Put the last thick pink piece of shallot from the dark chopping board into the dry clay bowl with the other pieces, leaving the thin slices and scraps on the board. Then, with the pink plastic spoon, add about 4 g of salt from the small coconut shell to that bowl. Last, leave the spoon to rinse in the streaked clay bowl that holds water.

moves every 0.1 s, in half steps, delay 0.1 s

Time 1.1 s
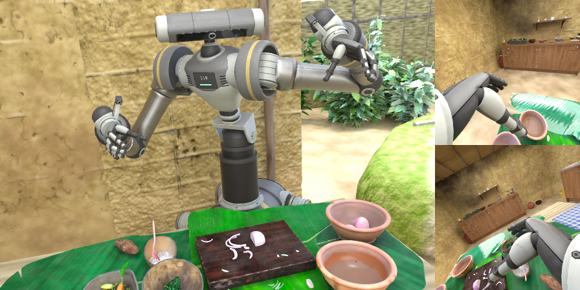C518 R441565474587535465465494407081t513490603i518589604m503589605r489590602l476588586e412600575 L577528454468580449424510565080t513510603i518411604m503411605r489410602l476412586e622545532

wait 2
Li501500500r500509501l500502501
Lm501500500r500536496l502520506
Li502500500m502500500r502553473l505545497
Lr502543457l506551473
Lr502519463l503531461
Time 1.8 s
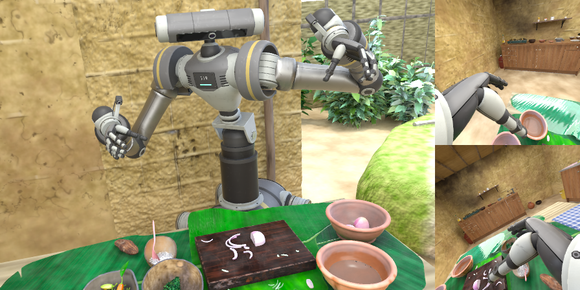C518 R441565474587535465465494407081t513490603i518589604m503589605r489590602l476588586e412600575 L577528454468580449424510565080t513510603i519411604m505411605r490458586l480448589e622545532

Ll501509472
Ll500499487
Lr500499496l501500495
Ll501500497
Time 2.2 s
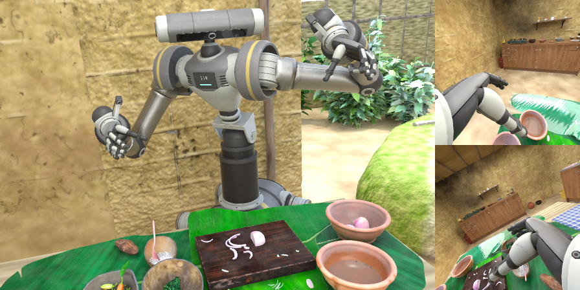C518 R441565474587535465465494407081t513490603i518589604m503589605r489590602l476588586e412600575 L577528454468580449424510565080t513511603i520411604m505411605r491467559l482467552e622545532

L500502500
L498506498502500502500
L498510496502498506500
L496512494502498508500e498512494
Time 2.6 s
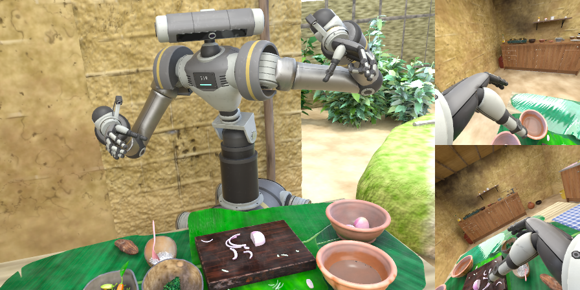C518 R441565474587535465465494407081t513490603i518589604m503589605r489590602l476588586e412600575 L577529454467580450424509564080t513511603i520411604m505411605r491466556l482467550e622545532

L494516494504498508500e496514488
L492520492504498510500e496516490
L492524490504498510500e494518490
L490526490506498512500e494520488
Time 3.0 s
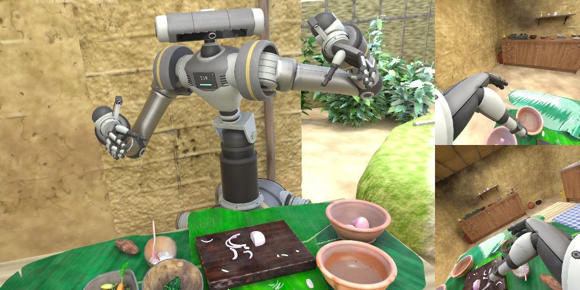C518 R441565474587535465465495407081t513490603i518589604m503589605r489590602l476588586e412600575 L575533452462579451423502563080t513511603i520411604m505411605r491466556l482467550e621549530

L486528490506496514500e492520484
L484532488508496516500e492522484
L480534488508498518500e490524484
L476536488508498518500e490524484
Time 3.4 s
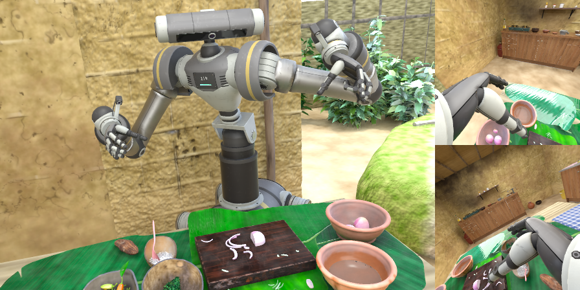C518 R441565474587535465465494407081t513490603i518589604m503589605r489590602l476588586e412600575 L572540450454576454422490561080t513511603i520411604m505411605r491466556l482467550e619554526

L474540486510496518500e490524480
L470540485512496518500e486528476
L466540485512496518500e486530474
L460542485512496518500e485528472
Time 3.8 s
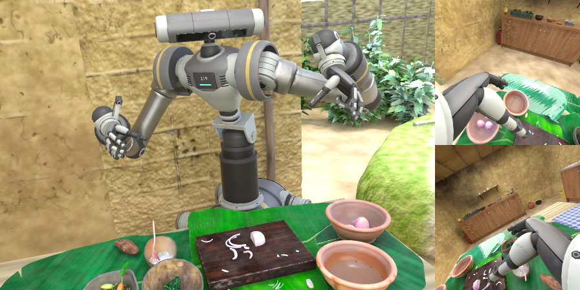C518 R441565474587535465465494407081t513490603i518589604m503589605r489590602l476588586e412600575 L565548447445572459423474558080t513511603i520411604m505411605r491466556l482467550e616560521

L454544487512496518500e483528472
L452542487512498518500e481528472
L448540491514498518500e479526468
L444540491514498516500e479524466
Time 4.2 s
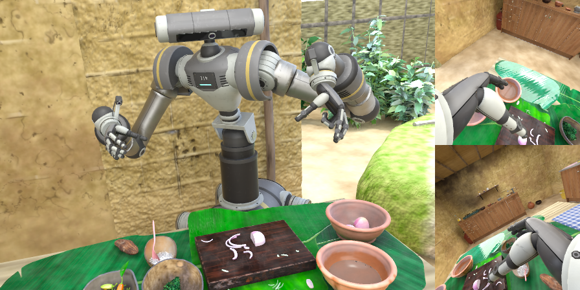C518 R441565474587535465465494407081t513490603i518589604m503589605r489590602l476588586e412600575 L555557444436568464426458553080t513511603i520411604m505411605r491466556l482467550e612566515

L440540493514498516500e475524464
L438540495514498514500e473524463
L436538497514498512500e473520461
L434534501516498512500e471516459
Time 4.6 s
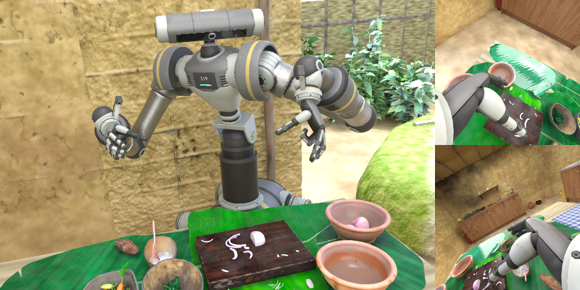C518 R441565474587535465465494407081t513490603i518589604m503589605r489590602l476588586e412600575 L541566443429563469431445546080t513511603i520411604m505411605r491466556l482467550e607571506

L434534503516498510500e471514459
L434532503514498508500e471510461
L434532507512498506500e469510461
L436530511512498504500e469506459
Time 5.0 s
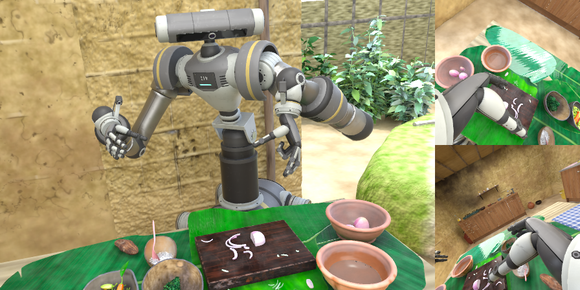C518 R441565474587535465465494407081t513490603i518589604m503589605r489590602l476588586e412600575 L526573443425561475434435538080t513511603i520411604m505411605r491466556l482467550e600573497

L438530513512498502500e469502459
L440528513512498500500e469498459
L446526515510498498500e471496461
L450526517508498498500e473494465
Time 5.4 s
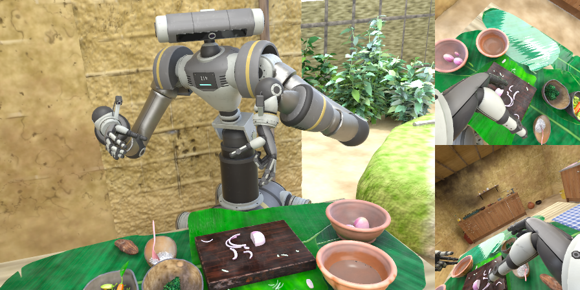C518 R441565474587535465465494407081t513490603i518589604m503589605r489590602l476588586e412600575 L512580446425563479434432531080t513511603i520411604m505411605r491466556l482467550e593573488

L454526517506496496500e473490465
L460524517506496494500e473486465
L466524515506496492500e475484466
L470526515504494492500e477482468
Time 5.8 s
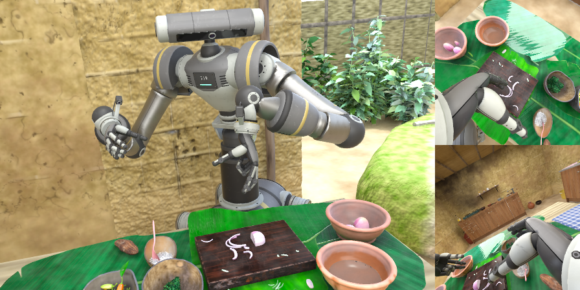C518 R441565474587535465465494407081t513490603i518589604m503589605r489590602l476588586e412600575 L503586450428567480431433526080t513511603i520411604m505411605r491466556l482467550e587570480

L476526514502494492500e479480472
L482524512500494490500e480478474
L488522512500492490500e480478474
L492522510498492490500e482478476
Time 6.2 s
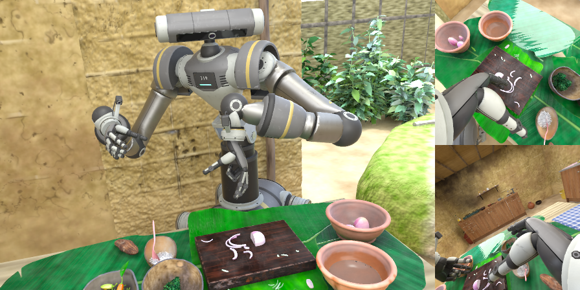C518 R441565474587535465465494407081t513490603i518589604m503589605r489590602l476588586e412600575 L498591453434572477425438521080t513511603i520411604m505411605r491466556l482467550e582566474

L496522506496492488500e482476478
L500520504496492488500e484474480
L504518504496490490500e486476482
L508518500496490490500e488476484
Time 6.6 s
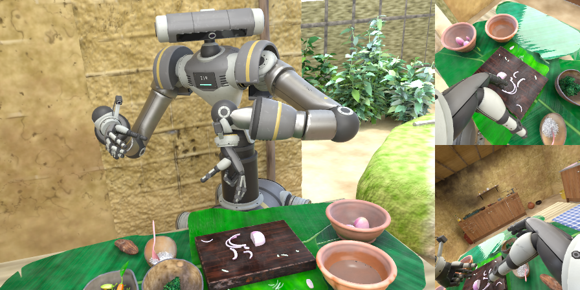C518 R441565474587535465465494407081t513490603i518589604m503589605r489590602l476588586e412600575 L498596454442576471418445518080t513511603i520411604m505411605r491466556l482467550e579560469

L510516498494490490500e490476484
L514514498494490490500e492476486
L516514498494492490500e492478488
L516512496494492490500e494480490
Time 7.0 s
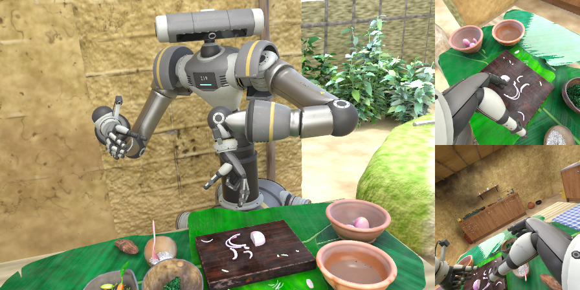C518 R441565474587535465465494407081t513490603i518589604m503589605r489590602l476588586e412600575 L500600453451579463413452513080t513511603i520411604m505411605r491466556l482467550e577555466

L516510494494492492500e494480492
L516508494494492492500e494480492
L516508496494492492500e496484494
L514508496494494494500e496486494
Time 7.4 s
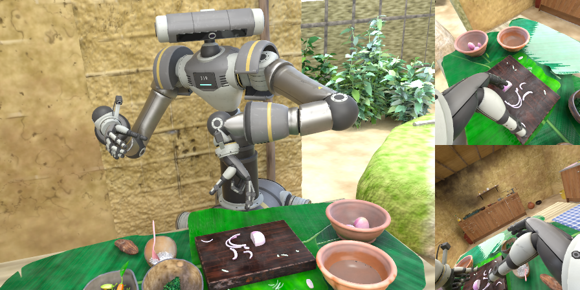C518 R441565474587535465465494407081t513490603i518589604m503589605r489590602l476588586e412600575 L504602452459580457409459510080t513511603i520411604m505411605r491466556l482467550e576551465

L514506496494494496500e498486494
L514504494496494496500e498488496
L512502494496496496500e498490498
L510502496496496496500e498492498
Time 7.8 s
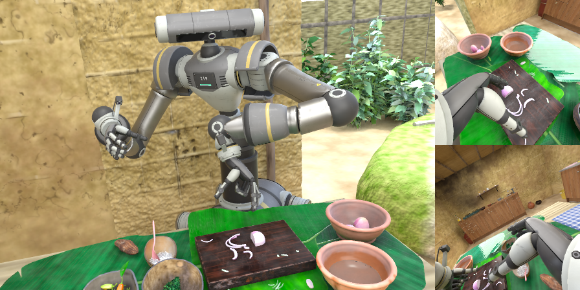C518 R441565474587535465465495407081t513490603i518589604m503589605r489590602l476588586e412600575 L508603451464580452408462507080t513511603i520411604m505411605r491466556l482467550e576548464

L508502498e498494500
L504502498498498498500e498496498
hold
hold
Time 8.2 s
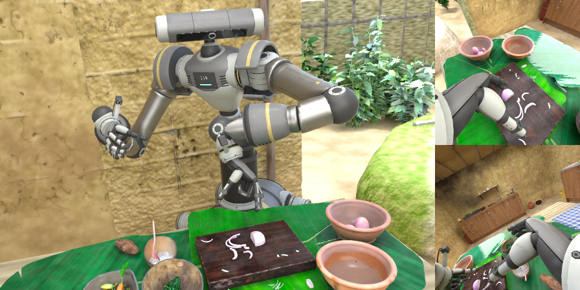C518 R441566474587535465465495407081t513490603i518589604m503589605r489590602l476588586e412600575 L509604450466579450407464506080t513511603i520411604m505411605r491466556l482467550e576548463

hold
L502502502500498498500t500498501i500504501m500502500
L506508504498494494500t500495501i500508501m500505500
L510516506494486486500t500492501i500510501m500508500
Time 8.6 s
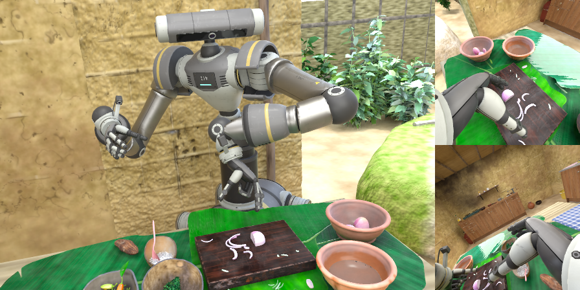C518 R441565474587535465465494407081t513490603i518589604m503589605r489590602l476588586e412600575 L510604451469580448406466504080t513508604i520416605m505413605r491466556l482467550e575548463

L512522508490482480500t500491501i500510500m500510500e458514485
L512526510490480478500t500495500i500504500m500510500e448506481
L514526512490478476500t500496500i500503500m500505500e438488477
L516526512490478476500t500496500m500503500e428474475
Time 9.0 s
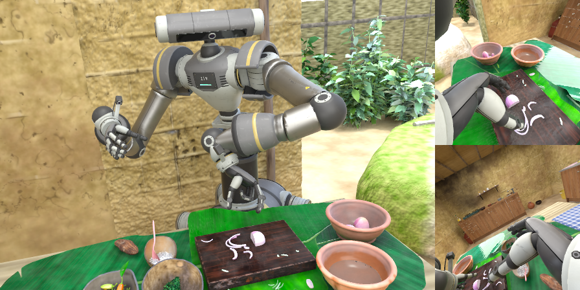C518 R441565474587535465465494407081t513490603i518589604m503589605r489590602l476588586e412600575 L513610453491579440402482492063t513500605i520424606m505424605r491466556l482467550e564549459

L516524510488478476500t500497500i500501500e426474477
L514526506490478478500t500488500i500506500m500507499r500500498l500500499e434488485
L512530502492482480500t500498500i500501500m500501500r500500499l500499500e444498491
L512534494494490488500t500493500i500503500m500503500l500500499e460502495
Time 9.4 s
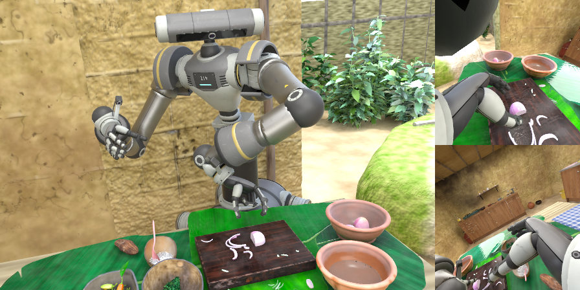C518 R441565474587535465465495407081t513490603i518589604m503589605r489590602l476588586e412600575 L517616454514574434403498477051t513492605i520428606m505428605r492466555l482467550e549546455

L508538486498496496500t500504500i500498500m500497501r500500501l500500501e480506500
L504538482i500498500m500498500
L504534482
L504528482500500500500
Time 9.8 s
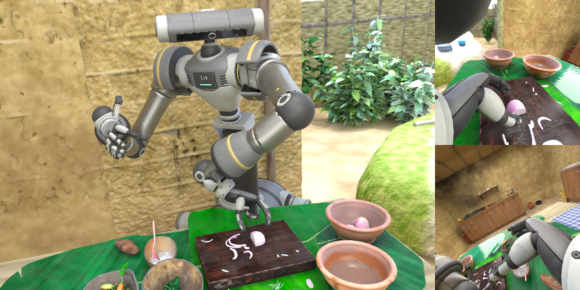C518 R441565474587535465465494407081t513490603i518589604m503589605r489590602l476588586e412600575 L519624450516573434403500475056t513495605i520426606m505426605r492466556l482467550e546548456

L504524484
L502516490
L500508496
L500504498
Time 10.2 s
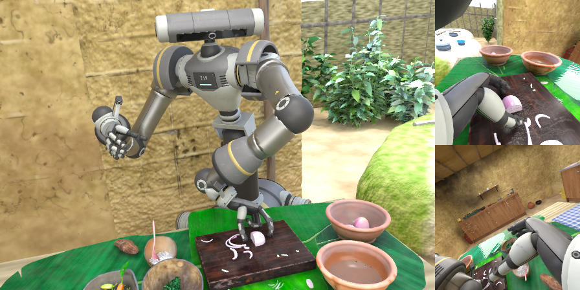C518 R441565474587535465465495407081t513490603i518589604m503589605r489590602l476588586e412600575 L519627448516573434403500475057t513495605i520426606m505426605r492466556l482467551e546550456

hold
hold
hold
hold
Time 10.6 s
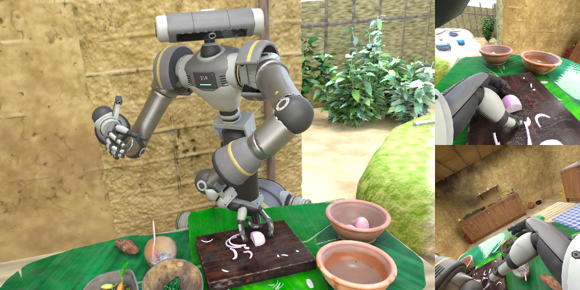C518 R441565474587535465465494407081t513490603i518589604m503589605r489590602l476588586e412600575 L520628448516573434403500475057t513495605i520426606m505426605r492466556l482467551e546550456

hold
hold
hold
hold
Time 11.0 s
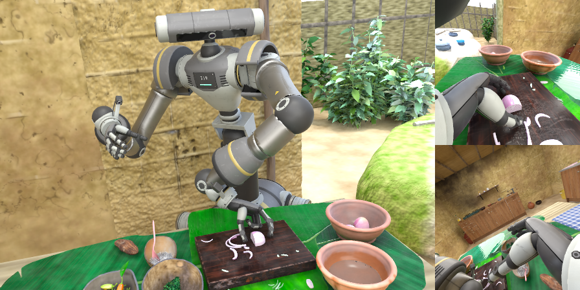C518 R441565474587535465465494407081t513490603i518589604m503589605r489590602l476588586e412600575 L520628448516573434403500476057t513495605i520426606m505426605r492466556l482467551e546550456

hold
Lm500500501
hold
hold
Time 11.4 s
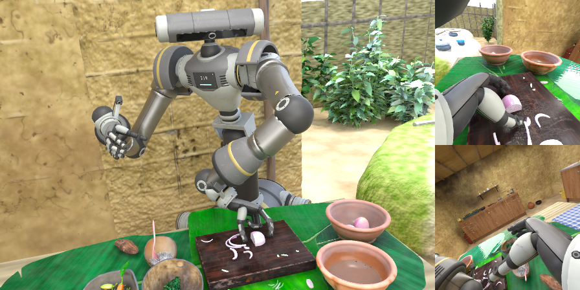C518 R441565474587535465465495407081t513490603i518589604m503589605r489590602l476588586e412600575 L519628448516573434403500475057t513496605i520426606m506425605r492466556l482467551e546550456

hold
hold
hold
Lm500499500
hold
hold
Lm500499499
hold
hold
Lm500501500
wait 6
Lm500501501
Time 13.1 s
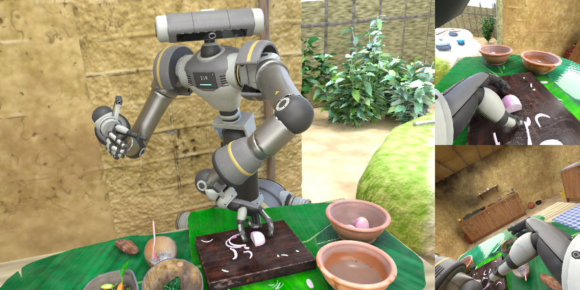C518 R441565474587535465465494407081t513490603i518589604m503589605r489590602l476588586e412600575 L520628448516573434403499475057t513496605i520426606m505426605r492466556l482467551e546550456

Lt500497500i500503500m500505501
Lt500493500i500507500m500508500
Lt500490500i500510500m500510500
Lt500489500i500511500m500511500
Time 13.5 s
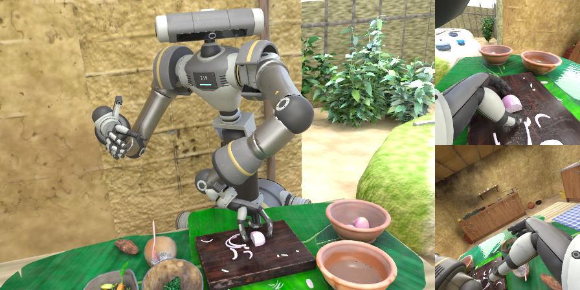C518 R441565474587535465465494407081t513490603i518589604m503589605r489590602l476588586e412600575 L520628448516573434403500475044t513490605i520433606m506434606r492466556l482467551e546550456

Lt500490500i500511500m500511500
Lt500490500i500506500m500506500
Lt499500500i500506500
Lt500498499i500502499m499503498l500500499
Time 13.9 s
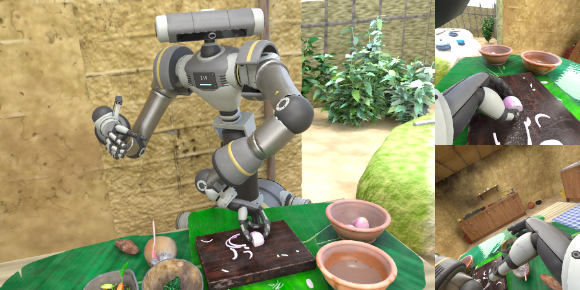C518 R441565474587535465465494407081t513490603i518589604m503589605r489590602l476588586e412600575 L519628448516573434403500475027t513482605i520443606m506441606r492466556l482467551e546550456

Lt500493498i500503499m499506498r500500498l500500498
Lt501487497i499504499m499507498l501500498
Lt500492499i500501500m500505499r500500497l501500498
Lt500492498i500502499m500507498l501500498
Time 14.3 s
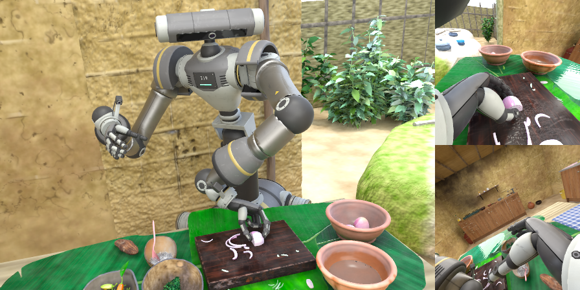C518 R441565474587535465465494407081t513490603i518589604m503589605r489590602l476588586e412600575 L519628448516573434403500476025t513481604i520445605m505442606r492466554l482467548e546550456

Lr500500498
Lr500500498l500500498
hold
L502496500t499492499r500500498l500500498
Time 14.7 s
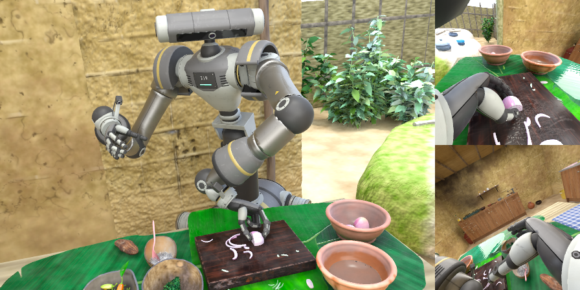C518 R441565474587535465465494407081t513490603i518589604m503589605r489590602l476588586e412600575 L520628448516573434403500476025t513481604i520446604m505442606r492467551l482467546e546550456

L502490500
L506474500r500499498l500499498
L510454500
L512442500
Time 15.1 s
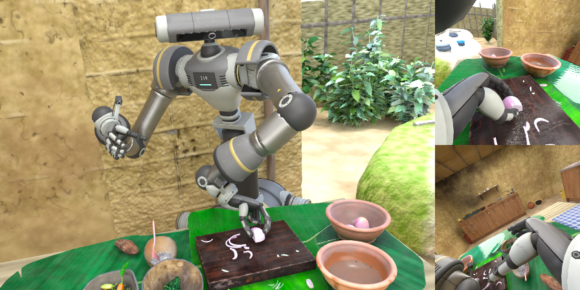C518 R441565474587534465465494407081t513490603i518589604m503589605r489590602l476588586e412600575 L521622448516573434403499476025t513481605i520446604m505442606r492466549l482466544e549546455

L512440500
L510448500r500499499l500499499
L508466500
L506482500
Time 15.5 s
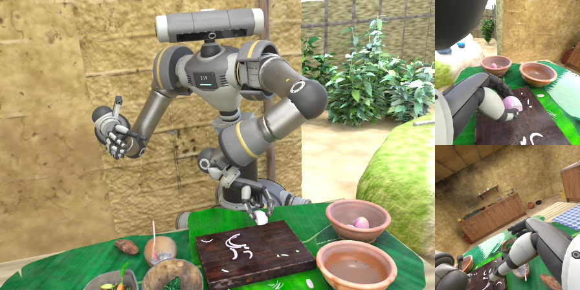C518 R441565474587534465465494407081t513490603i518589604m503589605r489590602l476588586e412600575 L523611448516573434403499476025t513481605i520446604m505442606r492465548l482465543e555540456

hold
hold
hold
L506500500
L518500502502498500500
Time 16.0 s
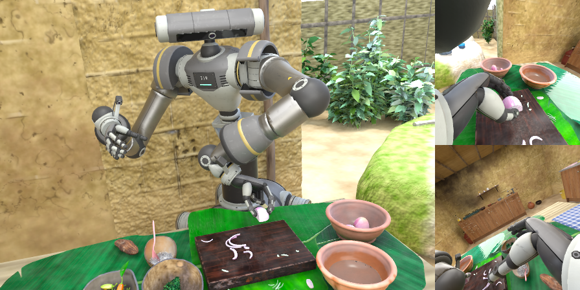C518 R441565474587535465465495407081t513490603i518589604m503589605r489590602l476588586e412600575 L523610448516573434403499476025t513481605i520446604m505442606r492465548l482465543e556540456

L548498505506496502500
L576496507508496502500
L596496510510496502500e597478532
L602496510512494502500
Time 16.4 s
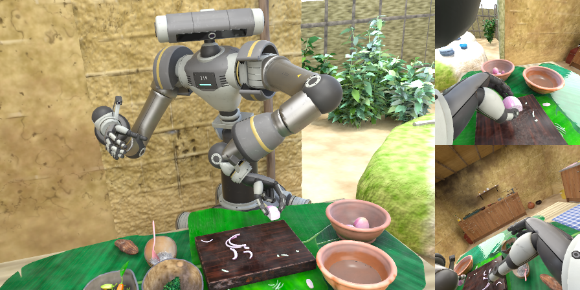C518 R441565474587535465465494407081t513490603i518589604m503589605r489590602l476588586e412600575 L536610449517576438404500473025t513481605i520446604m505442606r492465548l482465543e572537460

L606496510512494504500
L606496510510494504500
L606496512510494502500e616508592
L604496512510494502500e606510604
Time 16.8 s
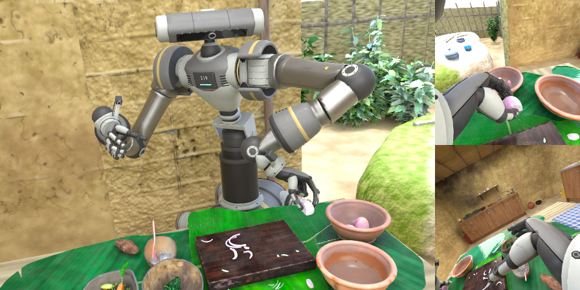C518 R441565474587534465465494407081t513490603i518589604m503589605r489590602l476588586e412600575 L559609452517582445405499469024t513481605i520446604m505442606r492465548l482465543e597536477

L604498508510494502500
L596502506510496502500
L574520503506496502500
L552538497
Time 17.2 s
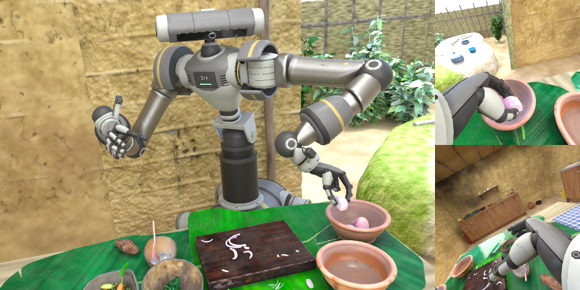C518 R441565474587535465465494407081t513490603i518589604m503589605r489590602l476588586e412600575 L581610454517586452406500465024t513481605i520446604m505442606r492465548l482465543e612535496

L536548495502500500500
L526550494
L514544494t500491498i499502500r500499499
L508538494t500492498
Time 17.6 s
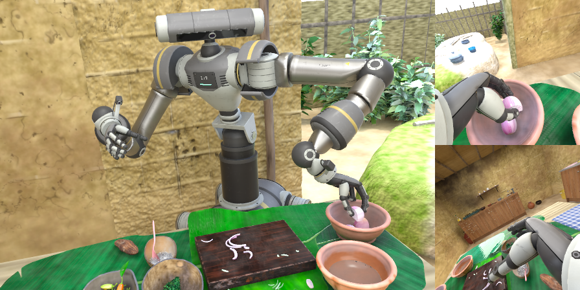C518 R441565474587535465465494407081t513490603i518589604m503589605r489590602l476588586e412600575 L589620453518587453407500464024t513481605i520446604m505442606r492465548l482465543e611535494

L504530494
L502524498
L500514498
L498506498
